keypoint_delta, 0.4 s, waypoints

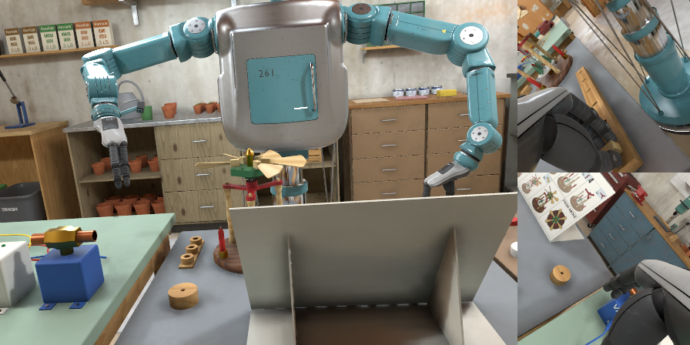R -333 227 961, 1 100 0, 32 0 -95, 96, tips 15 -12 123, 21 106 124, 4 106 125. L 455 425 1108, -1 100 0, 100 1 -5, 9, tips 15 -35 125, 22 -59 126, 4 -59 126. Base. Camera 469, -2 25 97, 100 8 0

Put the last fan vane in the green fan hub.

R500500500t500500500i500500500m500499500 L499480500493500501511500499t501490496i499511496m501505498 B500500500
